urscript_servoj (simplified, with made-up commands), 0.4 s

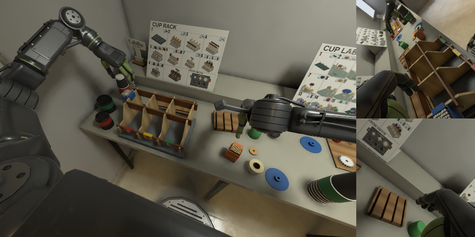R joints 95 34 -99 126 46 -89 96, 454 -87 199, 12 -5 -99, 99 -3 12, 96, tips 15 -12 123, 21 106 124, 4 106 125, -13 107 122, -28 104 102. L joints 73 67 -54 71 114 -96 -85, 475 425 249, 15 0 -99, -1 100 0, 71, tips 15 -3 125, 24 -90 125, 6 -89 125, -10 -40 66, -21 -39 59. Torso joints 420. Base. Head 20 52. Camera 93 28 602, 58 21 -79, 34 -94 0
right: servoj([1.6514, 0.6003, -1.7210, 2.2023, 0.7980, -1.5570, 1.6728])
right: rq_move(0)
right: set_thumb([0.015, -0.012, 0.123])
right: set_index([0.021, 0.106, 0.124])
right: set_middle([0.004, 0.106, 0.125])
right: set_ring([-0.013, 0.107, 0.122])
right: set_little([-0.028, 0.104, 0.102])
left: servoj([1.2665, 1.1714, -0.9394, 1.2356, 1.9828, -1.6796, -1.4855])
left: rq_move(66)
left: set_thumb([0.015, -0.003, 0.125])
left: set_index([0.024, -0.090, 0.125])
left: set_middle([0.006, -0.089, 0.125])
left: set_ring([-0.010, -0.040, 0.066])
left: set_little([-0.021, -0.039, 0.059])
set_torso([0.420])
set_base([0.000, 0.000, 0.0000])
set_head([0.3507, 0.9076])

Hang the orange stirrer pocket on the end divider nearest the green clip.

right: servoj([1.7214, 0.5453, -1.7842, 2.2108, 0.9977, -1.6942, 1.8538])
left: servoj([1.2825, 1.1689, -0.9430, 1.2317, 1.9832, -1.6908, -1.4785])
left: rq_move(65)
left: set_index([0.024, -0.091, 0.125])
left: set_middle([0.006, -0.091, 0.125])
left: set_little([-0.021, -0.039, 0.060])
set_torso([0.414])
set_base([0.000, 0.000, 0.0001])
set_head([0.3487, 0.9070])
